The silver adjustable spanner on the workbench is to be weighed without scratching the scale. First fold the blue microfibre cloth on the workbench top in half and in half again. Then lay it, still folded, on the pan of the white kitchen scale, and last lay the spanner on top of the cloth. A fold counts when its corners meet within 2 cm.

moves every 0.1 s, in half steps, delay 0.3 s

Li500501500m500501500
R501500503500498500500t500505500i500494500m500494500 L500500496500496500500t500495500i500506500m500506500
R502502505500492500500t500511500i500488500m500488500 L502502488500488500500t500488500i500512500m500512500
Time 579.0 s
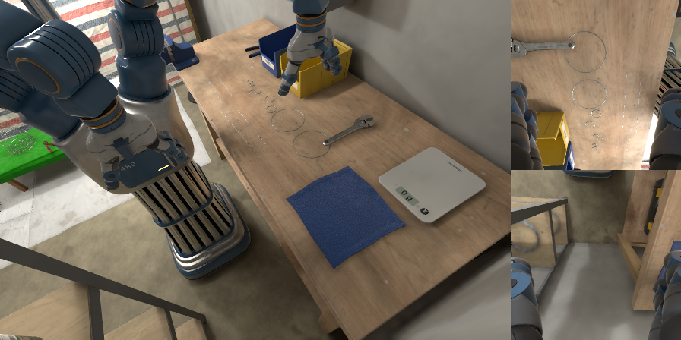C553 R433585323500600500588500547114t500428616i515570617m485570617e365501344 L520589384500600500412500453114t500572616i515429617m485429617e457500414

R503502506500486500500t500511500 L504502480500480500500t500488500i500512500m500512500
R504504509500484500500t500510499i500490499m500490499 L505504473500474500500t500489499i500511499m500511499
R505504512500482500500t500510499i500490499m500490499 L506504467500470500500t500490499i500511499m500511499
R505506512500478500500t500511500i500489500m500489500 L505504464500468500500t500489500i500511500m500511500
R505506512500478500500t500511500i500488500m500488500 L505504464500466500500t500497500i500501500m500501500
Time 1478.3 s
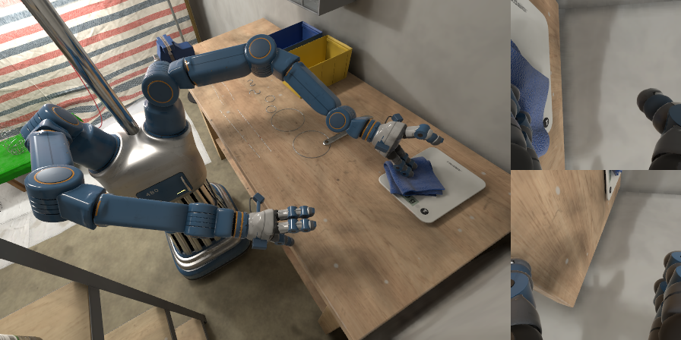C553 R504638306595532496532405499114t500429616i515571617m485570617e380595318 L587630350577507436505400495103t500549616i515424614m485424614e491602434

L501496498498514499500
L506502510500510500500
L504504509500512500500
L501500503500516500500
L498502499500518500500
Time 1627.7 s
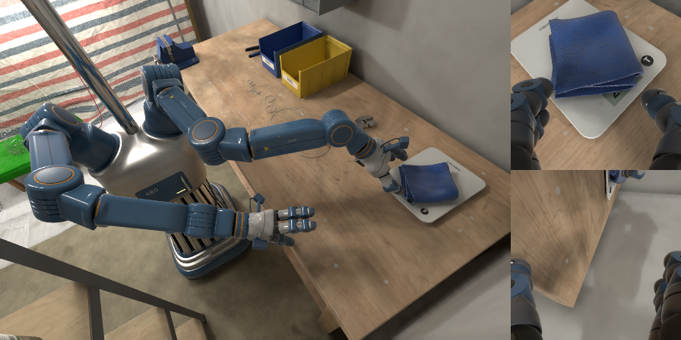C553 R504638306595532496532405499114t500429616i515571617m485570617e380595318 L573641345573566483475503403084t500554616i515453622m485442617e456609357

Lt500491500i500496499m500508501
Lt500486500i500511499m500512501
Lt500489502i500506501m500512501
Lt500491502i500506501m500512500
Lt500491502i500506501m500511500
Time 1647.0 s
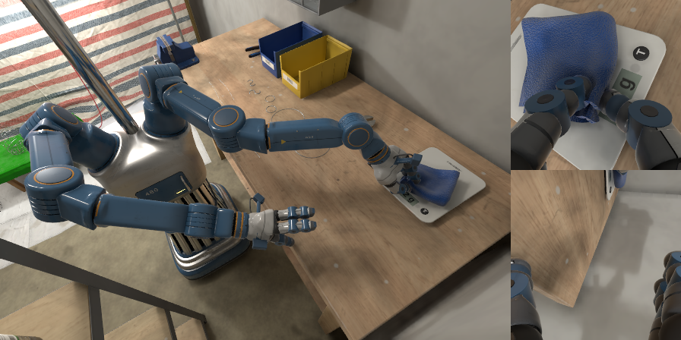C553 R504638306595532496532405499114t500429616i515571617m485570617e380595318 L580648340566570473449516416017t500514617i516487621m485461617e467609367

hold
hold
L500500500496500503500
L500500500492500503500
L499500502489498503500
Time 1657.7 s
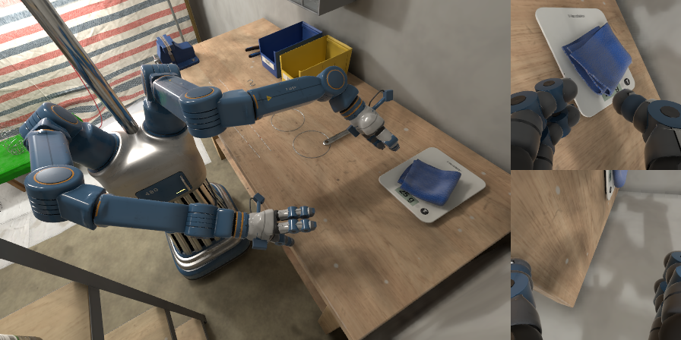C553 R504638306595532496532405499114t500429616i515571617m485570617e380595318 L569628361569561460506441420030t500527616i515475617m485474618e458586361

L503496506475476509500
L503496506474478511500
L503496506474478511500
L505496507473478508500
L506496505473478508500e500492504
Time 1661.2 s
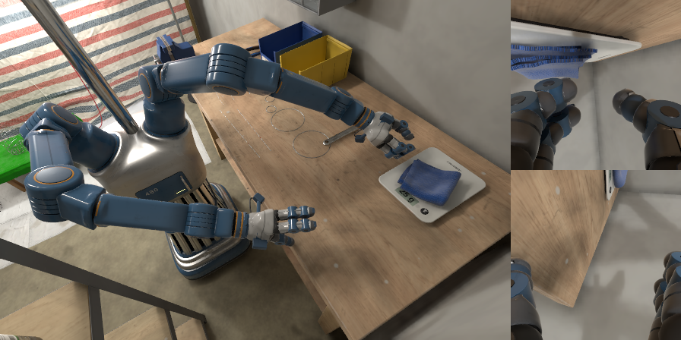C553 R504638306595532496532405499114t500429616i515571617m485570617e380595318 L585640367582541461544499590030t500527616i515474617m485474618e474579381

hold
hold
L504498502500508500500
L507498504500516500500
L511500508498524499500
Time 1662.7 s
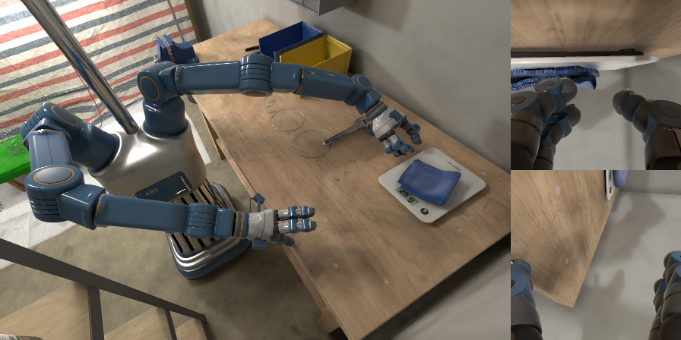C553 R504638306595532496532405499114t500429616i515571617m485570617e380595318 L591644370556541428579500561030t500527616i515474617m485474618e488598404

L500500500
L502496501t500503500i500498500m500498500
L499478502t500508500i500492500m500492500
L497456501502502496500t500513500i500487500m500488500
L494450499511504492500
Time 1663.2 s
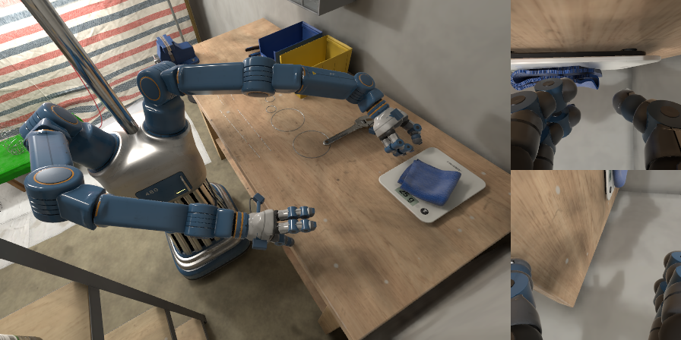C553 R504638306595532496532405499114t500429616i515571617m485570617e380595318 L591644370554541427580500560030t500527616i515474617m485474618e488598404

L487458500521506486500i500492500
L483470498525508482500
L482482495528508481500
L482492495528508481500
L481492497528508481500
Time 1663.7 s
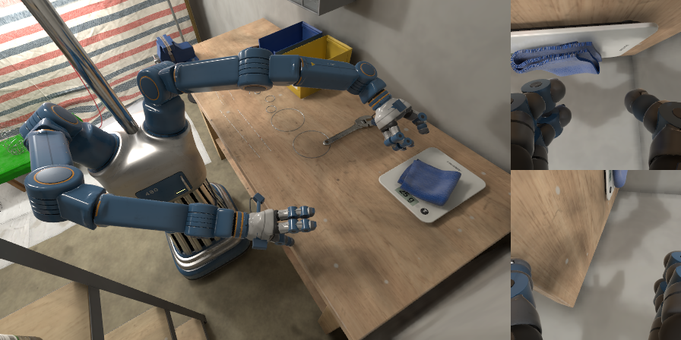C553 R504638306595532496532405499114t500429616i515571617m485570617e380595318 L589634370555544429582488556054t500539616i515463617m485463618e485587399

L481492497528510481500
L481490497528510481500
L481492497528508481500
L481492497528508481500e474482464
L481492497528508481500
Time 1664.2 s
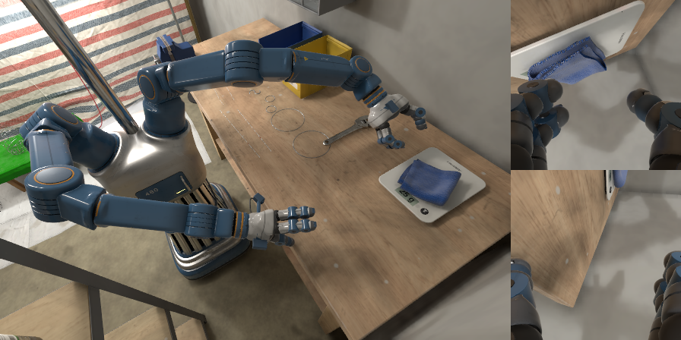C553 R504638306595532496532405499114t500429616i515571617m485570617e380595318 L584632369558551437581459542056t500540616i515461617m485462618e479579391

L481492497528508481500
L483492498528508481500
L482492495528508481500
L482494495528508481500
L481494497529508479500
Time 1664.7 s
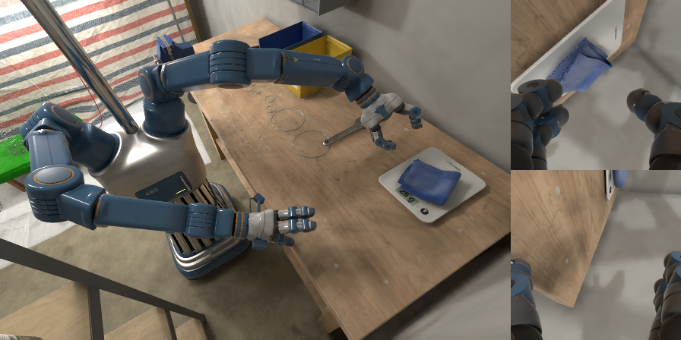C553 R504638306595532496532405499114t500429616i515571617m485570617e380595318 L579630368564556447574436521056t500540616i515461617m485462618e472574382

L481492497528510481500
L482492495528510481500
L485494494528510481500
L488496493527512483500
L490496493526516484500
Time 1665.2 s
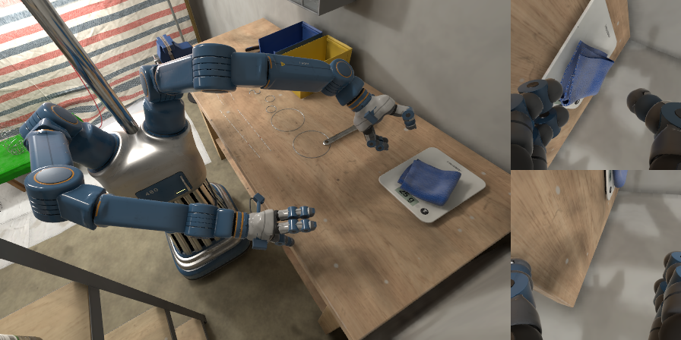C553 R504638306595532496532405499114t500429616i515571617m485570617e380595318 L575628367570556456561421496056t500540616i515461617m485462618e464571374

L492498494526516484500
L494500490526518484500
L498500487525520486500
L499500488524522488500
L501502489526522489500e499522488
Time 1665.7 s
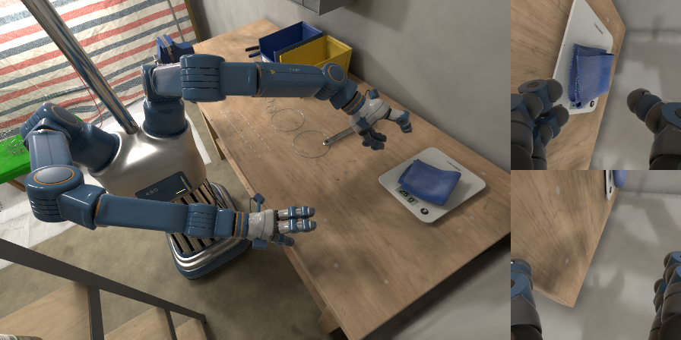C553 R504638306595532496532405499114t500429616i515571617m485570617e380595318 L572627365573555461545417467056t500540616i515461617m485462618e460574368

L504502488526522489500
L505502487523522490500
L504502488523522490500
L504502488523522490500
L505502487524524488500
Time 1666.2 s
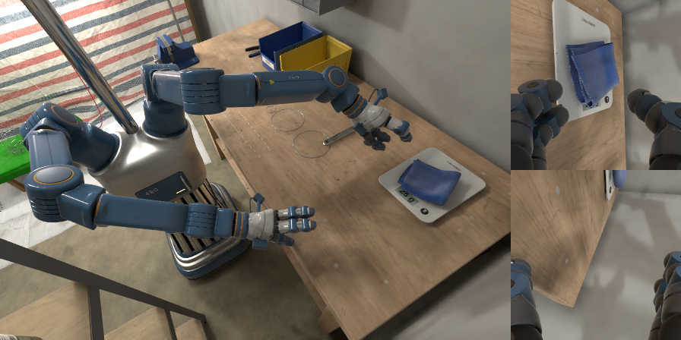C553 R504638306595532496532405499114t500429616i515571617m485570617e380595318 L572627361571557460526424440056t500540616i515461617m485462618e460579366

L503502486526524489500
L502502488525522491500
L504502488523522490500
L504502488523522490500
L504502488525522491500
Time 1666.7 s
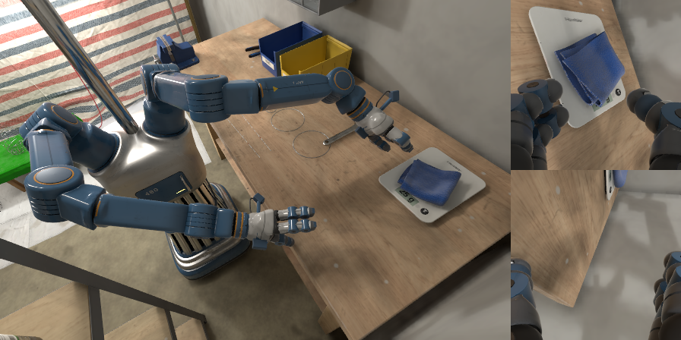C553 R504638306595532496532405499114t500429616i515571617m485570617e380595318 L573628357568560458504440420056t500540616i515461617m485462618e461583365

L503502486525524491500
L503502486524524488500
L504502488524522488500
L504502488523522490500
L502502488525524491500
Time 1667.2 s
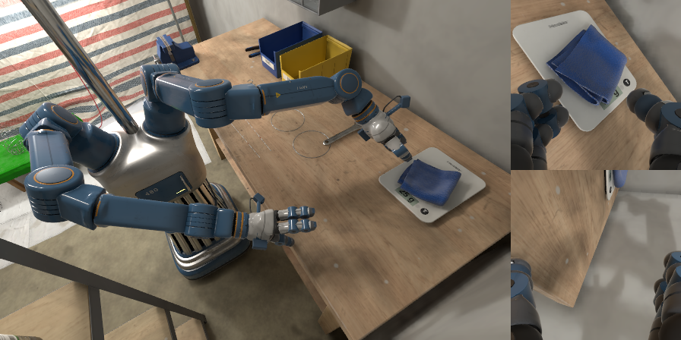C553 R504638306595532496532405499114t500429616i515571617m485570617e380595318 L574629354565564458481461410056t500540616i515461617m485462618e463587366

L502502488525524491500
L505502487523522490500
L505502487523522490500
L504502488524522488500
L502504488523522490500
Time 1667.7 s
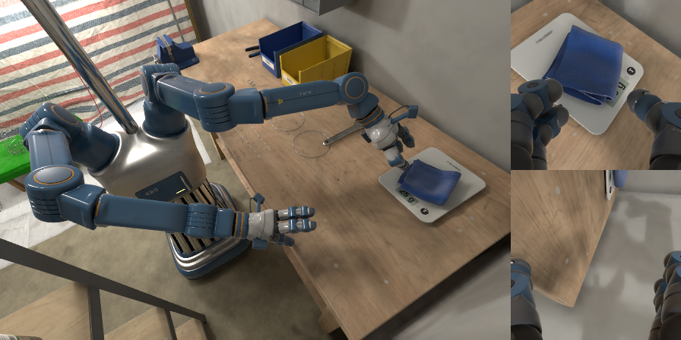C553 R504638306595532496532405499114t500429616i515571617m485570617e380595318 L575630350562567460458485410056t500540616i515461617m485462618e465590366

L502516488523520492500e506524501
L503526490518516491500
L502534496509510496500
L500530500503504499500
L499520502
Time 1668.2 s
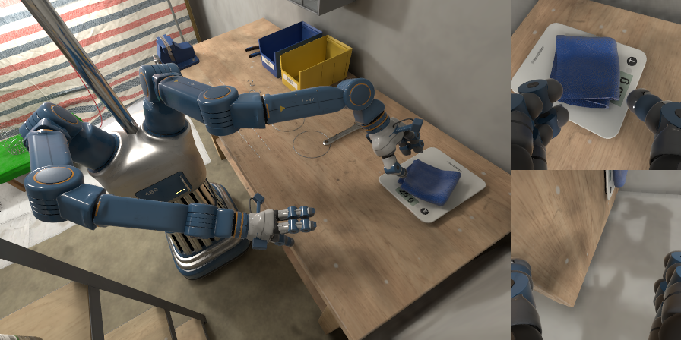C553 R504638306595532496532405499114t500429616i515571617m485570617e380595318 L576633347561570463441509420056t500540616i515461617m485462618e466595367

hold
hold
hold
Lt500491500i500488501m500491500
hold
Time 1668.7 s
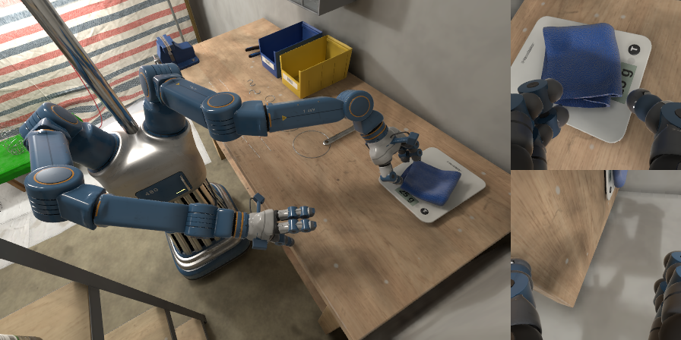C553 R504638306595532496532405499114t500429616i515571617m485570617e380595318 L577638346560571463438512422056t500540616i515461617m485462618e467598367

Li500488500m500491499
Li500488499
Li500488499
Li500490499
Li500492499
Li500494499
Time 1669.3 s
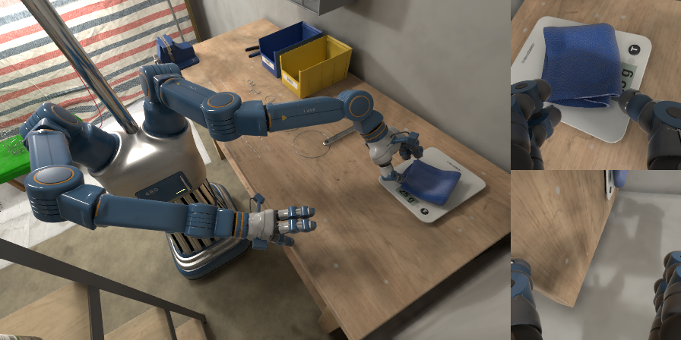C553 R504638306595532496532405499114t500429616i515571617m485570617e380595318 L577638346560571463438512422058t500532616i515448618m485453617e467597367

Li500495500
Li500495500
Li500496500
Li500495499
Li500495499m500509501
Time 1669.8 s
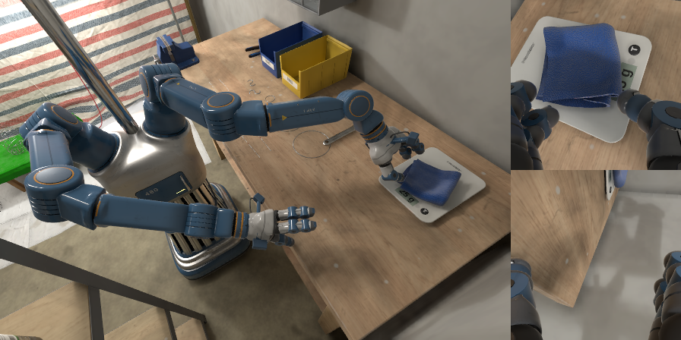C553 R504638306595532496532405499114t500429616i515571617m485570617e380595318 L577638346560571463438512422065t500531616i515435617m485452617e467597367

Li500495499
Li500496499
Li500496499m500509500
Li500496499
Li500496499
Li500497499
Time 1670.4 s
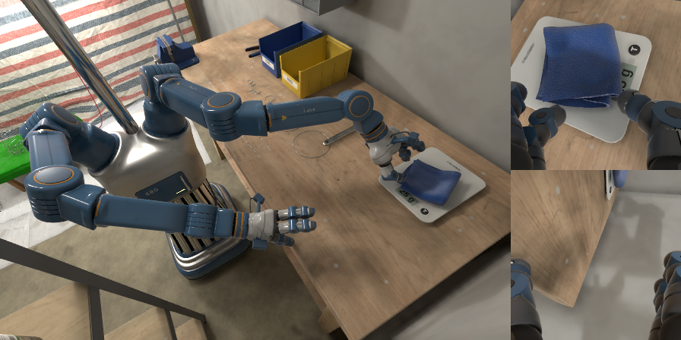C553 R504638306595532496532405499114t500429616i515571617m485570617e380595318 L577638346560571463438512422064t500531616i515428616m485461618e467597367

hold
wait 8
L506508492501494498500
L513516484504490497500
L516522483503488499500
L514522487503488499500
